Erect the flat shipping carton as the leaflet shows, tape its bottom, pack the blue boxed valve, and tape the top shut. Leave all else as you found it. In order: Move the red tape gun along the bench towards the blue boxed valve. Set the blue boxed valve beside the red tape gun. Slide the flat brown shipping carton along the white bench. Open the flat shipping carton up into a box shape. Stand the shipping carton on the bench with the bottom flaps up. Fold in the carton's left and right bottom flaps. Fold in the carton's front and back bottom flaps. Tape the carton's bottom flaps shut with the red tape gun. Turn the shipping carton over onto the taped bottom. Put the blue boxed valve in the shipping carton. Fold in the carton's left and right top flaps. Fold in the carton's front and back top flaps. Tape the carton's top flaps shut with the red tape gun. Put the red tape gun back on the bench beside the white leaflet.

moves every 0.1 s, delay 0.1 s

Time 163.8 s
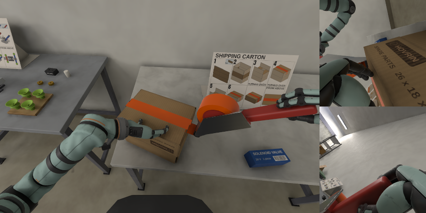C551 R568560296428555542450417524016t515523604i517551605m504552606e605612230 L493605314537556574409506542081t513513602i518415605m504411605e402612258 E500545

R499512501504500509500 Lt513492502
R494504505506500513500
R492501507507500515500 Lt513491502
R492500506507500514500t504530488e464517509
R494499504505500510500 Lt513490503
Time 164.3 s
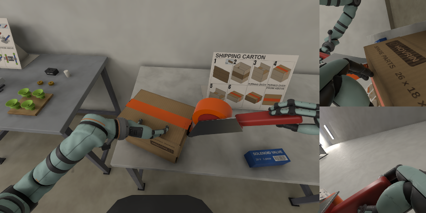C551 R567566297420538546466408517018t514520605i517549604m504551606e591621227 L493605314537557574409505541081t513512603i518415605m504411605e402612258 E500545

Rt507536486i499480489m499495497
Rt512537486i499481490m499493496
Lt513490503
R498498500 Lt513490503
R498504500t515536486m500491496
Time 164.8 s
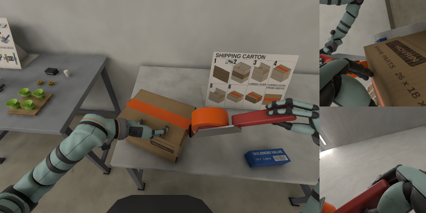C551 R566566298418531547472405514019t507518604i519547603m504553606e585623229 L493605314537557574409505541081t513512603i518415605m504411605e402612258 E500545

R498511501 Lt513490503
R498514501 Lt513489503
R498513500t515537486
R498507500
R498499500501500502500
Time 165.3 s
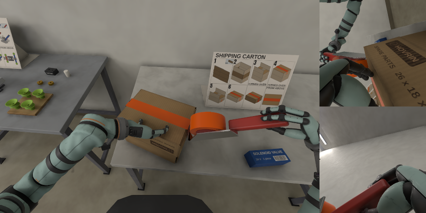C551 R566573298418531548472405513020t509518605i519547603m504553606e582624226 L493605314537557574409505541081t513511603i518415605m504411605e402612258 E500545

R500491499498499497500t515537485
R502485498494498491500
R503481497493498489500
R503477497494499488500t507536486i498480489m500495497
R503474498494499488500
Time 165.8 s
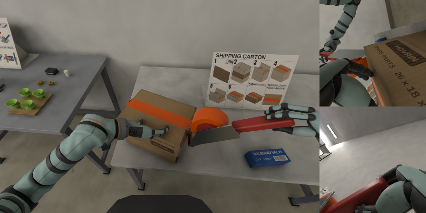C551 R567569297422546543458411520018t519518605i519548604m504549605e595619226 L493605314537557574409505541081t513511603i518415605m504411605e402612258 E500545

R502472498494499488500t501535487m500498499e542467513 Lt512489502
R501471500494500488500e539462515
R501470503494500487500t498535487m500499500e538456517
R501472508493500487500e534452518
R501476514493501487500e528450519
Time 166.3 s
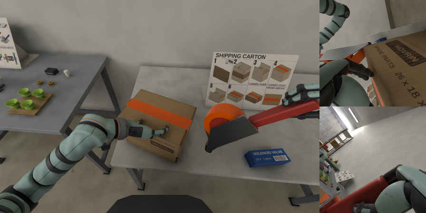C551 R569555296438571534436430530017t521519605i516549604m504548604e619598233 L493605314537557574409505541081t513511603i518415605m504411605e402612258 E500545

R501479519494500487500t498534487e522449520
R501481522494500487500e517449520 Lt513489503
R501483525494501487500t499535486e512447519
R501485525495501487500e507450517
R501490515498501492500e502470511
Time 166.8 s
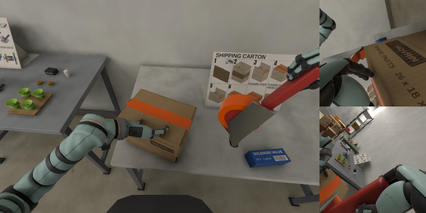C551 R571545307461589522420455538018t517520605i517549604m504550605e631567244 L493605314537557574409505541081t513510603i517416605m504411605e402612258 E500545

R500495505t501534486m500495498e500492503
R499497500501500501500e499500502
Re500502500 Lt513491502i505511502
R499498499
R499498500500500500500
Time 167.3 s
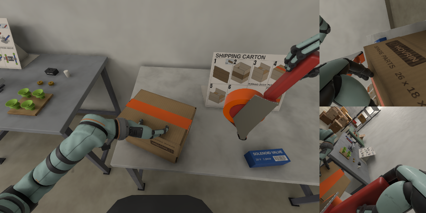C551 R572544311467592520417462540018t515520605i517549604m504551605e632560247 L493605314537557574409505541081t513510603i517416605m504411605e402612258 E500545

hold
Lt513491502
R498497499500500500500t501534486i500479490
hold
R508501506499502499500 L494499501
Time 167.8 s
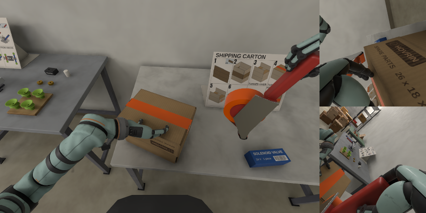C551 R572544310468593520416462540018t514520605i517550605m504551605e632559247 L493605314537557574409505541081t513510603i518416605m504411605e402612258 E500545

R526509517497507497500 L486488502
R537514524497510496500 L481478502t511494501
R539515526497510495500m500492496 L479472500t502501500i498493499
R540514525496511494500e499497505 L481476502496499498500t491507499i496487498e484483506
R540515524496511494500 L484485507489496495500t489508498i496487497e491488505
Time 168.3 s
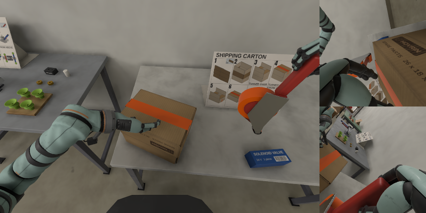C551 R589551321477595518421470554018t511521605i517550605m504552605e632558245 L485595314536558573409506541074t524503605i521422607m504411605e394605260 E500545

R540515525497511495500 L484491513482492493500t491506498
R540515526497511495500 L482492517478490491500t495504499i499496499
R540515526497511494500 L481492519475490490500
R540515526497511494500 L480492519475490491500
R540514526497511494500 L480492518475489491500
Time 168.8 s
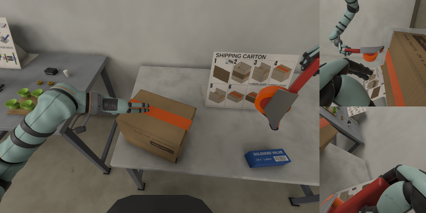C551 R613561336489598514431482570018t511521605i517550605m503552605e631557251 L475591323537578551407532518081t513511603i518410604m504411605e389597264 E500545

R540514526496511494500 L481492518475489491500e495488508
R539514526497511494500 L482493518475489491500e497489508
R539515526497511493500 L482494517475489492500e496487508
R535515523497510493500 L482495516474490492500
R528516519498509493500 L483497516474490492500
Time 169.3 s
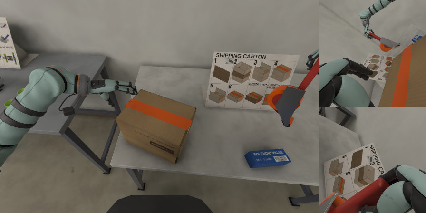C551 R634570350499600508444493583018t511521605i517549605m503552605e625555266 L467588331542588521413546483081t513511603i518411604m504411605e385589268 E500545

R519517514500508493500 L484497515475489492500
R510518508501506493500 L485498513475489492500
R501520501501504493500t506533486m500493497 L486499512475489493500
R491522495502502493500 L487499512475489493500
R480519488505501490500 L488501511474489493500
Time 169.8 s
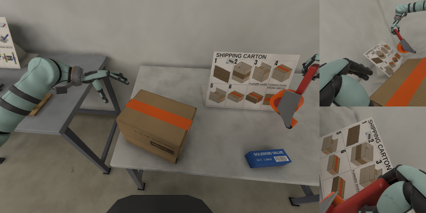C551 R644584356512599506455500589018t512521605i517549605m503552605e622558271 L458587339556581484429537440081t513511603i518411604m504411605e383582272 E500545

R468512482507500486500 L489502510474490494500
R459508478508499485500 L490503509474490494500
R457508477508499485500e510507465 L491504507474489494500
R458511478508500484500t502533486 L492506506474489494500
R459514479508500484500 L493507506474489495500
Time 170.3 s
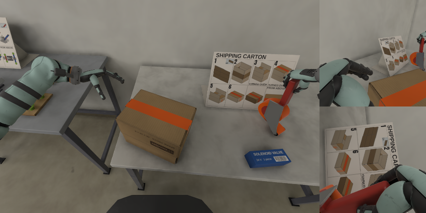C551 R626592347539590519455500589017t515521605i517550605m503552605e630565249 L454589345571558460447506416081t513511603i518411604m504411605e384578275 E500545

R460517479508499485500 L495508506474489495500
R462519480507499485500 L496508504474489495500
R465521481507500487500 L497508502474490495500
R466525482506500491500 L498509502474490495500e504506501
R468529483503500494500m501490496 L500510501474489496500e504509500
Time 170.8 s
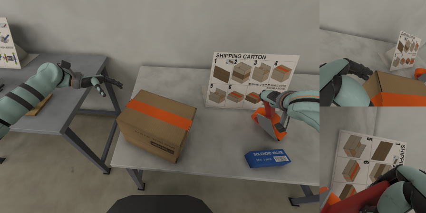C551 R606603337561573531455500589018t510521605i517549605m503554606e630575241 L452593348584526453463465414081t513511603i518411604m504411605e384576277 E500545

R470531484502500496500 L501511499474489496500e504510499
R472533484t510531488i499480490m501488496 L501511499474490496500e504509499
R475534485500500501500t513532488 L502512498473490497500e504510499
R478534488t516532487 L503512497473490497500e502507498
R482535491499499502500 L504512497473490497500e502507497
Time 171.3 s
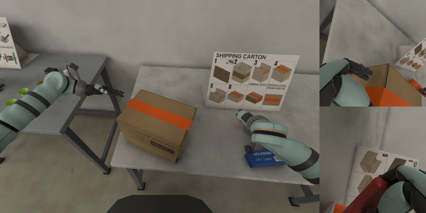C551 R590621329565568533455500589017t506521604i518548604m505553606e622593239 L453599348594498465475427436081t513511603i518411604m504411605e387581276 E500545

R486533492m499492497 L504513497473489497500e502508497
R488531493500499503500 L505513497473489497500
R491528495 L505511496476491498500e500503498
R493525495500499503500 L504510495479492498500e502507498
R494521496i498478488m500494497 L503506497485494499500e502505498
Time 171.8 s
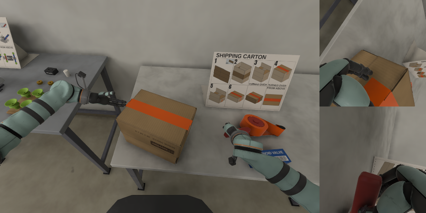C551 R583639325564570532455500589017t513521605i519550605m503551605e614603235 L456606347598481490479406474081t513511603i518411604m504411605e387584274 E500545

R496518497 L501501498
R497513498t503517495i499488495m500497499 L500499499499500500500
R499504498500500500500t499500500i502499500m500501501
R500499499t499499500i502501500m500502501
Rt499498500i501501500m500503500
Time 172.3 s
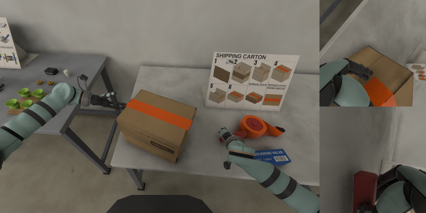C551 R581647325563570532455500589019t515520605i518552605m503551605e612606234 L456608347598479495479404483081t513511603i518411604m504411605e387586273 E500545

R500499499t499499500i500502500m500503500
Rt499498500i500502500m500504500
Rt499494499i500509500m500509500
Rt499490499i500514500m500514500
Ri499514500m500514500
hold
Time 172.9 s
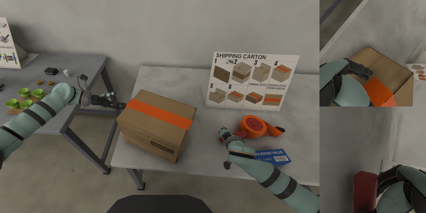C551 R581647325563570532454500589039t513512604i519563606m503563605e612606234 L456608347598479495479404483081t513511603i518411604m504411605e387586273 E500545

Rt500498500
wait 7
R501499499
hold
hold
hold
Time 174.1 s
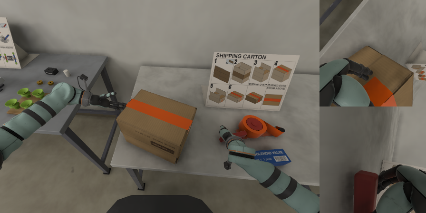C551 R582647325563570532454500589049t513508604i518569605m503570605e612606234 L456608347598479495479404483081t513511603i518411604m504411605e387586273 E500545

R497487497t500497500i500504500m500503500 L501499497
R494475496t500498500i500503500m500502500 L503499495500499500500
R493471496t500494500i500506500m500506500 L503498494
R492472495501500501500t500498500i500501500m500502500 L503498495
R491481495505501506500t500495500i500505500m500505500 L502499497
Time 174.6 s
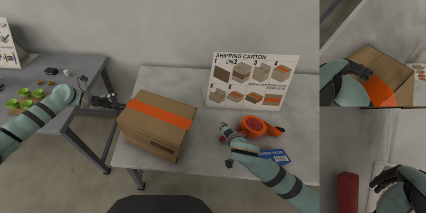C551 R579637323563571533454500589056t513505604i518574605m503574605e612606234 L457608346598480496479404483081t513511603i518411604m504411605e386586272 E500545

R488490495510501512500t500498500i500501500m500502500
R485492494514501518500t500495500i500505500m500505500
R483491492516500521500t500498500i500501500m501502500e497503474
R482492491517499522500t500495500i500505500m501505500e496502473
R481492492516499523500t500498500i500502500m500502500
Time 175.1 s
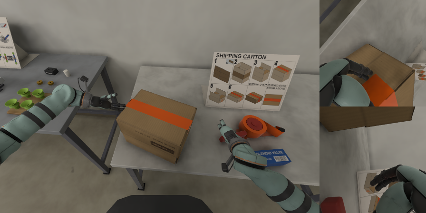C551 R570631321541577549461467586065t513501604i518578606m503578605e611607225 L458608345598479496479404483081t513511603i518411604m504411605e386586272 E500545

R482492492515497523500t500495500i500505500m500505500 L500498499
R482493492514496524500t500498500i500502500m500502500
R482493493513495524500t500496500i500504500m500504500
R482493493512494524500t500498500i500502500m500502500
R482493492511492525500t500496500i500504500m500504500
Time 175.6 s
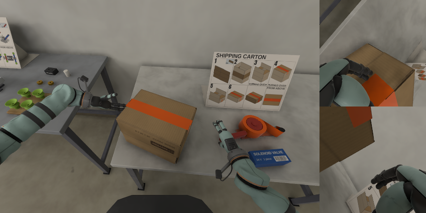C551 R559627318503572570479432570076t513495604i518584606m504583605e603611209 L458608345598479496479404483081t513511603i518411604m504411605e386586272 E500545

R482494493511491525500t500498500i500501500m500502500
R482494493510490524500t500496499i500503499m500504500
R482494493509489524500t500498499
R482494494508488525500t500497499i500503499m500503500
R482494495507487524500m500502500
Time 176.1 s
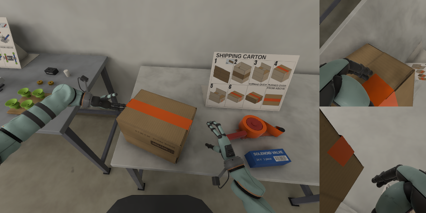C551 R547623314460549577504417555081t513491603i518586605m503588605e582618197 L458608346598479496479404483081t513511603i518411604m504411605e386586272 E500545

R482494495506486523500
R482494495506485522500
R484495495505486519500
R487495496503488515500 L501498499
R489497500502492509500 L503498498
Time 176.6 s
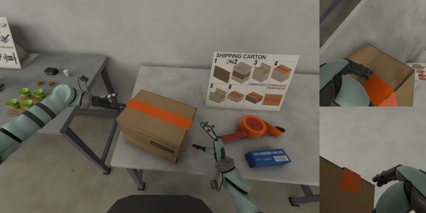C551 R536620312427518566525417550081t513489603i518589604m503589605e574622201 L458608345598479496479404483081t513511603i518411604m504411605e386586272 E500545

R489498503e493504508 L506499496
R489499504 L507499496
R491499504 L506498496
R495498502
hold
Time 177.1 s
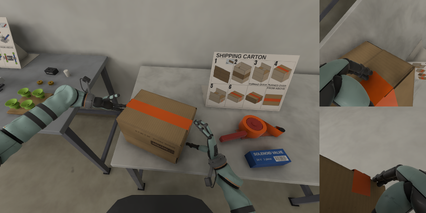C551 R530619313423513562527418550081t513489603i518589604m503589605e571624205 L460608344598479496479404483081t513511603i518411604m504411605e386586272 E500545

hold
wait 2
R500499499
R498499500 L503499499
R496499501 L504499498
R496498501 L504499498
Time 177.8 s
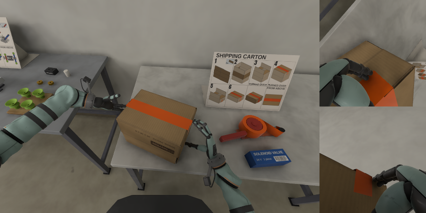C551 R530619314423514562527418550081t513489603i518589604m503589605e571624206 L461608344598479496479404483081t513511603i518411604m504411605e386586272 E500545

R497497500499500501500 L504497498
R497491500493499504500 L504490498m499499500
R498484501488498507500 L503483498
R499482501486497509500t503501500 L503480498m497501501
R498482501486497510500 L503481498m497503501
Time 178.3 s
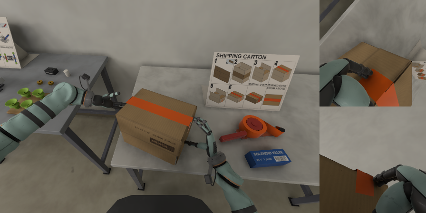C551 R529615314421515559532427561081t511489603i518589604m503590605e574623205 L461604344598481496480404482081t513511603i518411604m505408604e385585272 E500545

R498484501486497510500t504501501 L504484498
R498487501485497511500 L504486499m497505501
R497490501485498511500 L503489499m497505502
R497493501486498510500 L503492498m497506502
R497495501486498510500t503501500 L504494497
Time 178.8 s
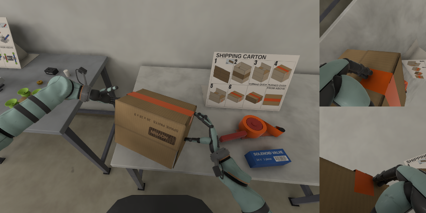C551 R528609315415515551540454579081t513489603i518589604m503590605e586620208 L461597344598481496481403482081t513511603i518411604m504408604e384581273 E500545

R497497500485498510500m501499501 L504496498m497506502
R497500501485498510500 L504499498m497506502
R497503501486499510500m501498501 L504501498
R497504500486499510500 L504503498m497505502
R496505500485499510500t501501500m501497501 L504505498
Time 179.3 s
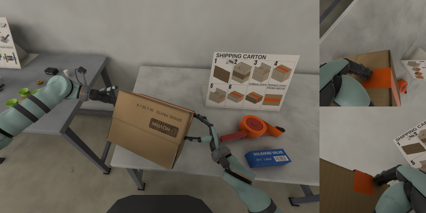C551 R528609315412512546544486589081t514490603i518589604m503591605e592618211 L460598345598481496481403482081t513511603i518411604m503411605e383581273 E500545

R496508501485499510500 L504506498
R497510501485499510500t501502500m501496501 L505508498
R497511500485499510500 L505510498
R496512500485499510500t502503500m500495501 L504511498
R496513501484499509500t501503500m500494502 L504513498m498502501
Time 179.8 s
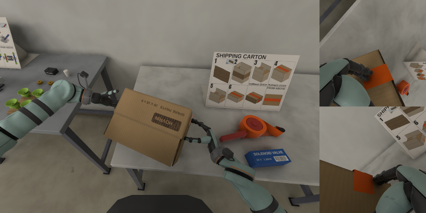C551 R528614315410508543544517588081t513491603i518589604m504592605e595617213 L460603345598481496481403482081t513511603i518411604m503412606e385583273 E500545

R496515501484500509500m500493502 L504514498m498501501
R496515500484500509500m500492502 L504515498
R497513500484500509500m500491502 L504514497m498501500
R497510501484500509500 L505510497
R496506501484499508500m501490502 L505506498m498501500
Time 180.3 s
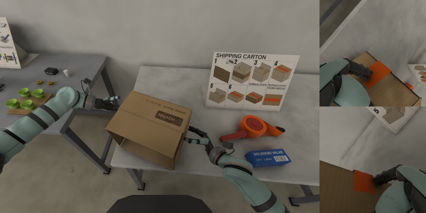C551 R528624315409505542538553576081t514492603i518589604m503592605e597616216 L460612345598481496481404482081t513511603i518411604m503412606e387587272 E500545

R496501500485499508500 L504502498m498500501
R496497500484499508500m501490502 L504498498
R496494501484499508500m500490502 L504495498499499498500
R496494501484499508500m500489502 L504495498
R496494501484498508500t500501501 L504496498m498499500
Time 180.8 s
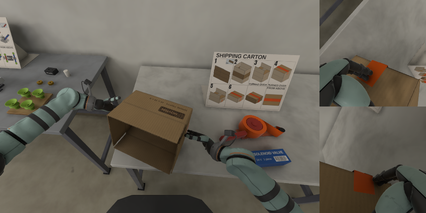C551 R528624316409505541529578556081t514493603i518589604m503591605e601615223 L459612345598481497481403482081t513511603i518411604m503411605e387588272 E500545

R496495501484498509500 L504496498
R496496501484498509500t500501500m501489501
R496497500485498508500
R496498500485498508500 L504499498
R496499501484497509500m500491502 L504501498
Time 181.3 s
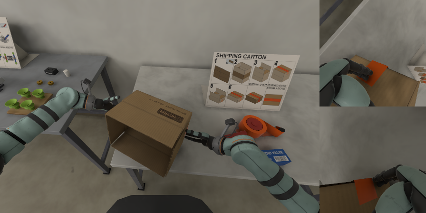C551 R527624316407505538517594529081t513493603i518589604m504588605e607611232 L459612346598481497481403482081t513511603i518411604m504411605e387588272 E500545

R496500502484497509500 L505502497m497499501
R496501501484498509500m500492502 L505503497
R496503501484497509500 L504505498
R496505502485497509500m500492502 L504507497
R496507502485497509500i500501500 L504509497
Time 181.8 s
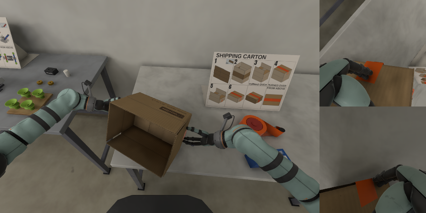C551 R527626316405503532502600498081t513494603i518589604m503588605e611605242 L459614346598481497481404482081t513511603i518411604m504409605e388589272 E500545

R496508501485497509500m501493502 L504511497m496501501
R497511501485498509500m501493502 L505513498
R497514502484498509500 L505515497
R496515502484497509500m500496501 L504517497m495495500
R495516502484497508500m500498500 L504518497m495492499
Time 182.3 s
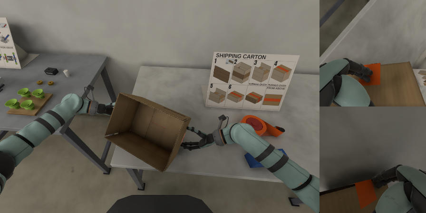C551 R527633317404496528487594468081t513491602i518590604m503585607e610605247 L459622347598481498480404482081t513511603i518411604m505418606e390592272 E500545

R495517502485497508500m501500500 L504519497m494489499
R495515501486497507500m502502500 L504517497m494488499
R495508501491498504500m502503500 L504510497m494487499
Rt498501500m502502500 Lm495491498
Rt498501500 Lm496497499
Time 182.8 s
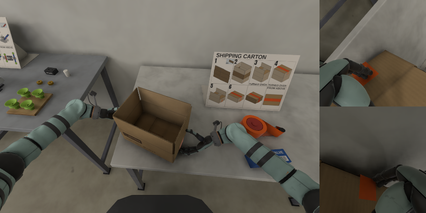C551 R527641317404490525478581446081t514493603i518590604m503589606e605607252 L458630346598481497480404482081t513511603i518411604m503405605e394596272 E500545

Rm502499500 Lm496500500
Rm503499500 Lm496502501
L504500497m496503501
Rt499501500 Lm497504501
Lm497505502
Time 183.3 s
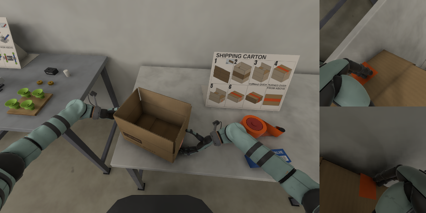C551 R527641317404491526478582446081t513493603i518590604m503590605e605607253 L458630346598481497481404482081t513511603i518411604m503405604e394596272 E500545

R497498500m502498501 Lm497505502
Lm497506502
hold
Rm501497501 Lm498506502
Lm498506502
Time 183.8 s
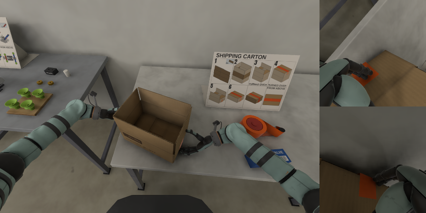C551 R527641317404491526478582447081t512494602i518590604m504591605e605607252 L458630346598481497481403482081t513511603i518411604m503408605e394596272 E500545

hold
Rt502501500m500497501 L505497497500500498500m498506501
Rm500496501
L504498498m498506501
Rt503501501
